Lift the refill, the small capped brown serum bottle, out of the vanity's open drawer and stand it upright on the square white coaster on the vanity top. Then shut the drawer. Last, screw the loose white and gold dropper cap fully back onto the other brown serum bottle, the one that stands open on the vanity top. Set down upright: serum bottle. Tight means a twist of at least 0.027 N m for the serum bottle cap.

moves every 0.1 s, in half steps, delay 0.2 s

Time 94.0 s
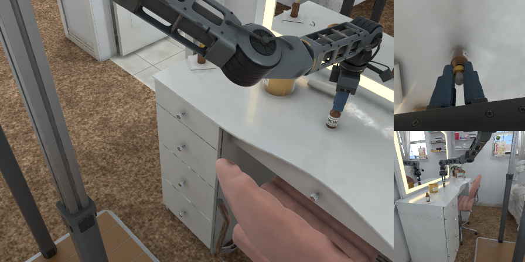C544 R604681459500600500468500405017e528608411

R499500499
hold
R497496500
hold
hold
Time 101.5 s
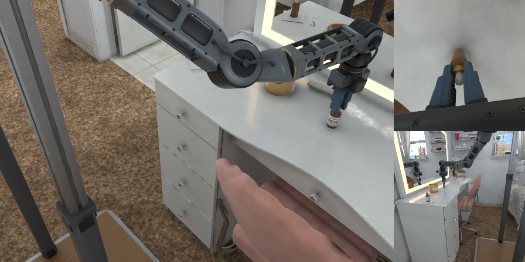C544 R604682459499600500591500541017e522621422

R497504500500522500500
R497502500500522500500
R497502500500522500500
R497504500500522500500
R497504500501522499500
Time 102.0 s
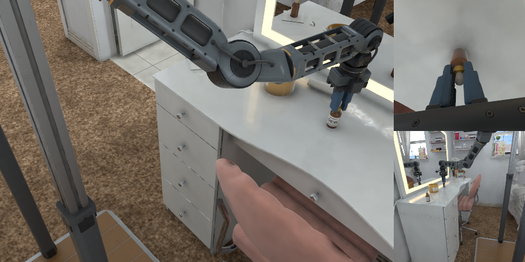C544 R604682459499600500598501522017e522621423

R497502500501524499500
R497502500500524500500
R497504500500522500500
R497504500500522500500
R497504500500522500500
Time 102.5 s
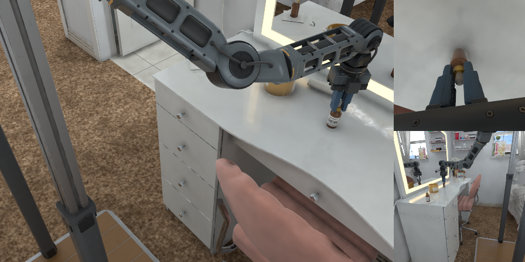C544 R604682459500600500600500502017e521622423

R497502500500522500500
R496502499500522500500
R497504500500516500500
R497504500500510500500
R496504499500508500500
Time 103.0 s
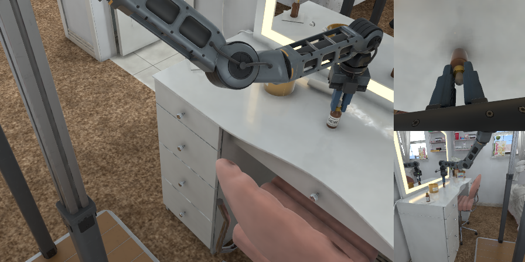C544 R604682459500600500599500484017e521623424

R496504499500508500500
R497502500500508500500
R497502500500508500500
R496504499500508500500
R496504499500508500500
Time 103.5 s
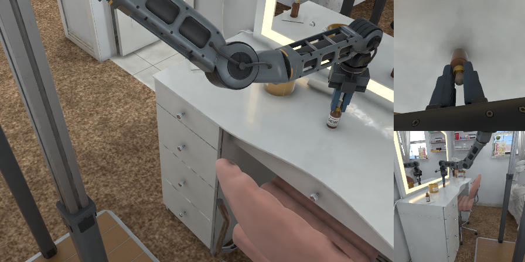C544 R604682459500600500597500477017e521623424

R499502499500508500500
R499496499500500500500
hold
hold
hold
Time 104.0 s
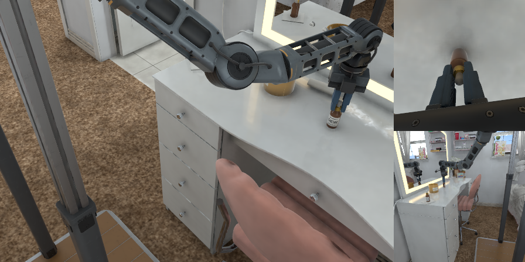C544 R604682459500600500597500475017e521623424

hold
hold
R497500500
R497502500
R497504500
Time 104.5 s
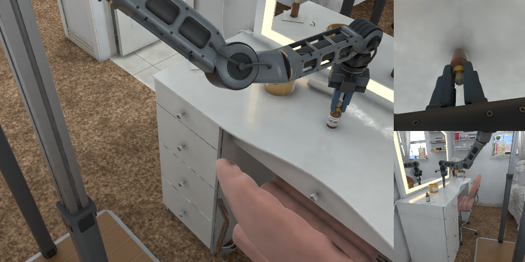C544 R604682459500600500597500475017e521623424

R497506500
hold
R497504500
R497504500500502500500
R497502500500504500500
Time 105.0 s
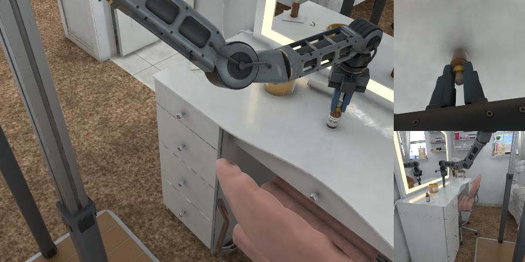C544 R604682459500600500597500475017e521623424

R497502500501506499500
R497504500501508499500
hold
R499502499500504500500
hold
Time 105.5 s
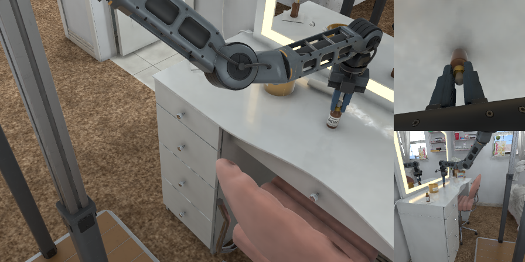C544 R604682459500600500596500471017e521623424

R497504500500502500500
R497504500500502500500
R497504500500504500500
R497502500500506500500
R497502500500506500500
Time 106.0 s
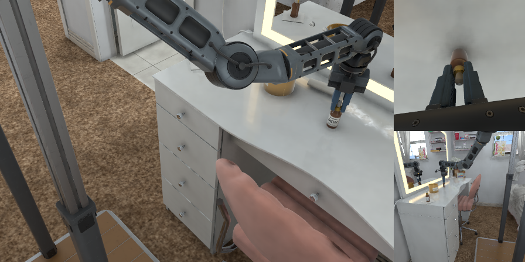C544 R604682459500600500595500468017e521623424

hold
R497504497500504500500
hold
hold
R497504500499502499500
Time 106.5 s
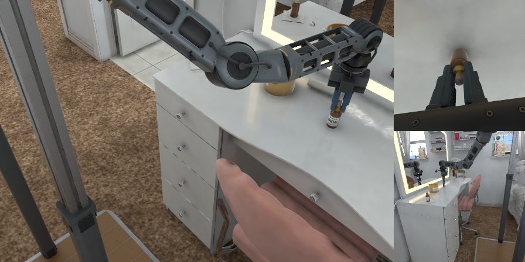C544 R604682459500600501594500465017e521623425

R497504500499504499500
R497504500500506500500
R497502497500506500500
R497504497500504500500
R499504499500504500500
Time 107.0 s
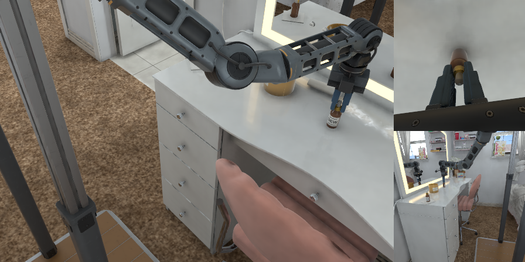C544 R604682459500600500592500462017e521623425

R497504500500504500500
hold
R496502499500502500500
R497502497500504500500
R497504497500506500500
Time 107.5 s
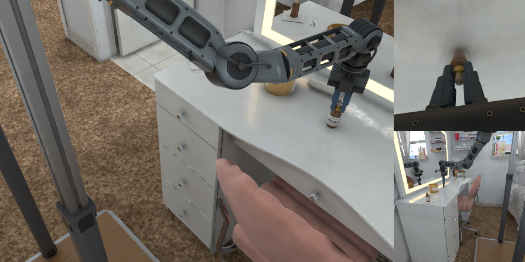C544 R604682459500600500592500460017e521623425

R496504499500506500500
R496504499500506500500
R496504499500508500500
R496504499500508500500
R496504499500506500500
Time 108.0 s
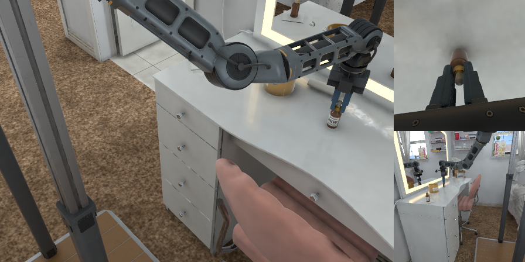C544 R604682459500600500589500455017e520623425

R496504499500504500500
hold
hold
hold
hold
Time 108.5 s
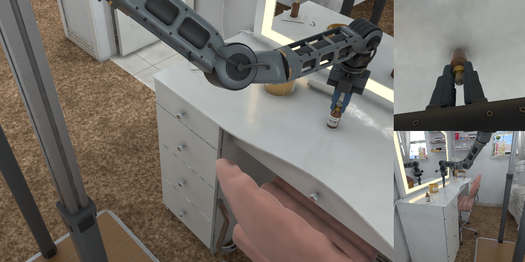C544 R604682459501600500588500452017e520624425

hold
hold
hold
hold
hold
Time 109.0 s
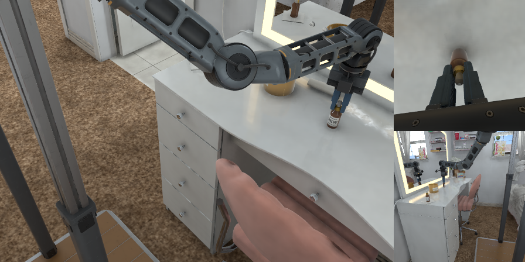C544 R604682459501600500588500452017e520624425

hold
hold
hold
hold
hold
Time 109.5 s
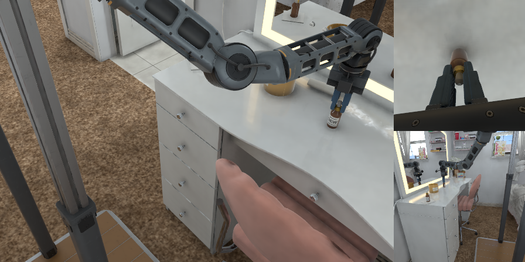C544 R604682459501600500588500452017e520624425

hold
hold
hold
hold
R496508499
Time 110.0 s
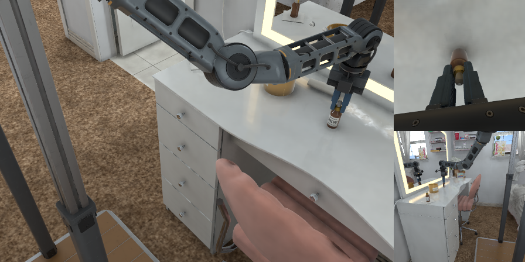C544 R604682459501600500588500452017e520624425

R496510499
hold
R496512499
hold
hold
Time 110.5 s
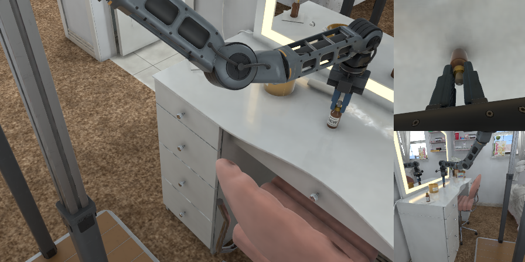C544 R604682459501600500588500452017e520623425

R494512500500502500500
R494512500500506500500
R496510499500506500500
R496510499500506500500
hold
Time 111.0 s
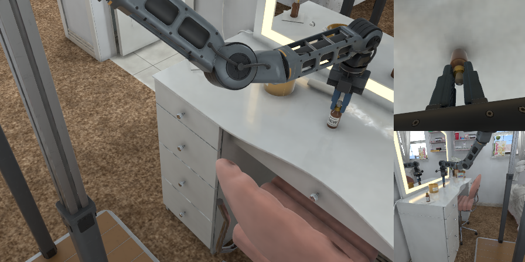C544 R604682459501600500587499450017e520624425

R494512500
R494512500500502500500
hold
R496512499500502503500
hold
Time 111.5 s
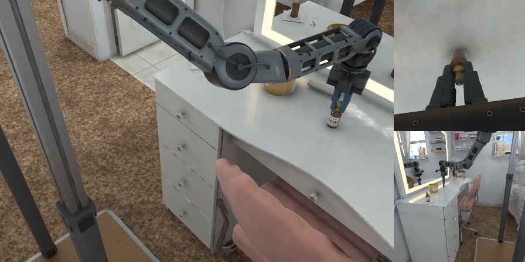C544 R604682459501600500585499448017e520624425

R494510500500504500500
R494512500
hold
hold
R496510499500502500500
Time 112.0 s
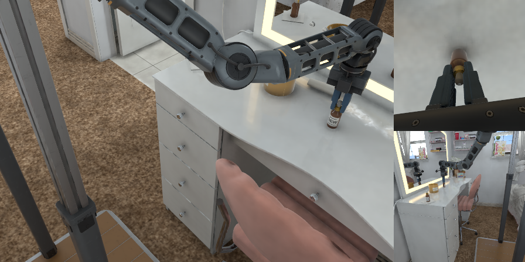C544 R604682459501600500584500446017e520624425

R496510499500504500500
R494512500500504500500
R494512500500504500500
R494512500500504500500
hold
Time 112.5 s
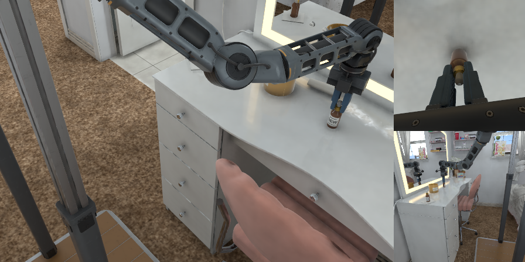C544 R604682459501600500583500444017e520624425

R496510499500502500500
hold
R496512499500504500500
hold
hold
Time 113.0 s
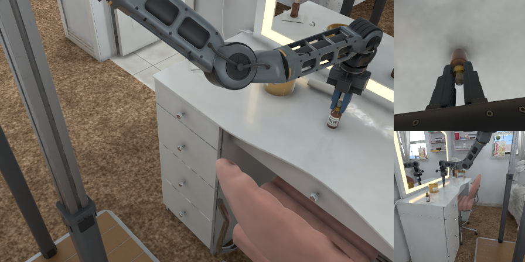C544 R605682459501600500582500442017e520624425

R494512500500502500500
hold
hold
R494510500499502501500
R496512499499504501500
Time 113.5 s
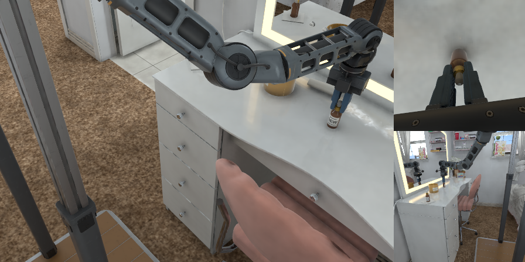C544 R604682459501600500581499441017e520624425

R496512499501504501500
R499496499500500500500
hold
hold
hold
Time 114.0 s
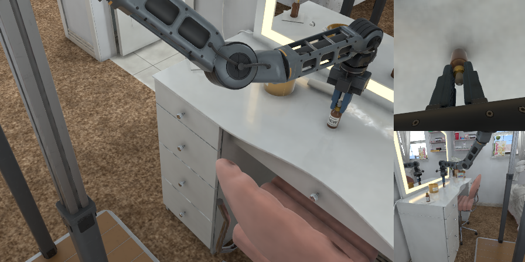C544 R605682459500600500580500440017e521624426

hold
R497496500500500500533
hold
hold
hold
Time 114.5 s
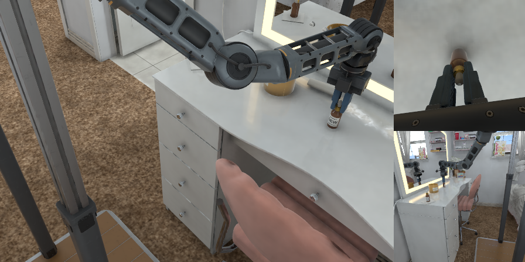C544 R605682459500600500580500440017e520624426

hold
hold
hold
hold
hold
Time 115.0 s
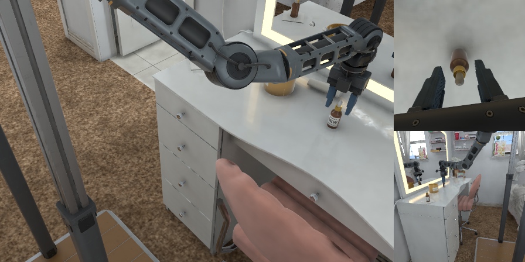C544 R605682459500600500580500440050e521623426

hold
hold
hold
R497496500500500500503
R497494500
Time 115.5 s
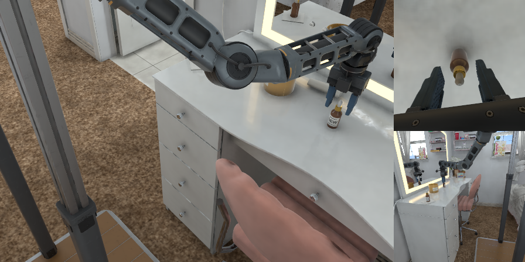C544 R605682459500600500580500440050e521623426

R497488500500500500507
R497478500e506490484
R499468499501500499510e510484474
R499458499e512478471
R497448500500500500511e514476475
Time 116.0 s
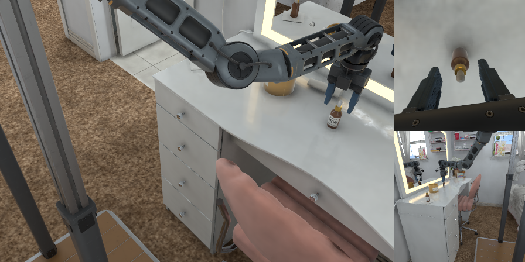C544 R605678459501600500580499440066e522622423

R496440499e515472474
R493438496500500500511e512474471
R485442492e505482470
R475448489501500501508e497496473
R469450486
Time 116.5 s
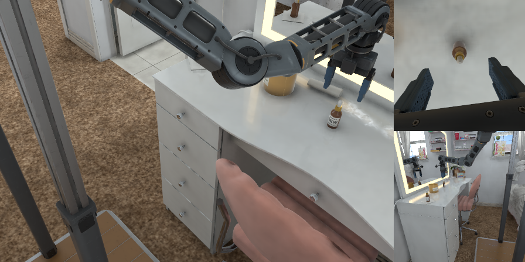C544 R603665458501600499580499440087e524616415

R465452485
R459456486e487504470
R455464484e486500461
R452470485e482504463
R452476485
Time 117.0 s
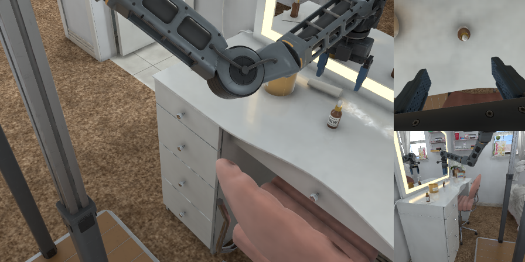C544 R594654454501600500580499440094e521617407

R457482486
R465488488
R477490493
R484494497
hold
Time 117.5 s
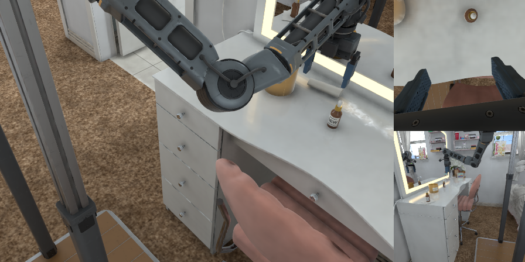C544 R585650451501600500580499440094e516621401

R496496499
hold
hold
hold
hold
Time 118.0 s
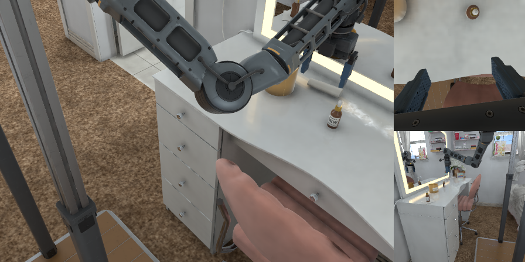C544 R584650451500600500580500440094e515621401

hold
hold
hold
hold
hold
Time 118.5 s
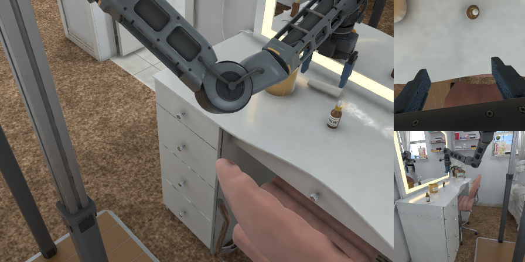C544 R584650451500600500580500440094e515621401

hold
hold
hold
hold
hold
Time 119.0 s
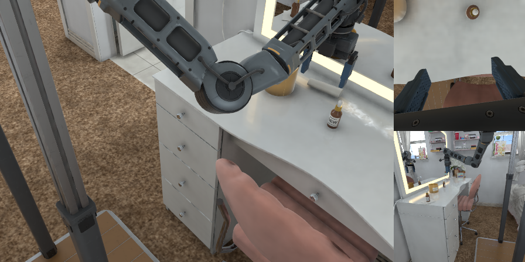C544 R584650451500600500580500440094e515621401

hold
